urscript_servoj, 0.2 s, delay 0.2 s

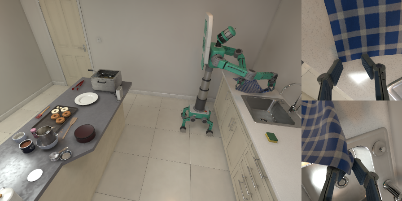R joints 81 34 90 65 -100 -62 -30, 718 -306 125, 34 11 -93, 84 -48 25, 3. L joints 90 -21 56 69 -76 -58 147, 410 -156 22, 0 0 -100, 88 -47 0, 39. Torso joints 486. Base. Camera -424 -2171 1107, -15 80 -58, 98 19 1
servoj([1.4194, 0.5968, 1.5692, 1.1261, -1.7484, -1.0803, -0.5187]) # right
rq_move(249) # right
servoj([1.5775, -0.3656, 0.9711, 1.1961, -1.3198, -1.0151, 2.5700]) # left
rq_move(170) # left
set_torso([0.486])
set_base([0.000, 0.000, 0.0000])

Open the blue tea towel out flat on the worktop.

rq_move(255) # right
servoj([1.5587, -0.3740, 0.9551, 1.1774, -1.3225, -1.0036, 2.5645]) # left
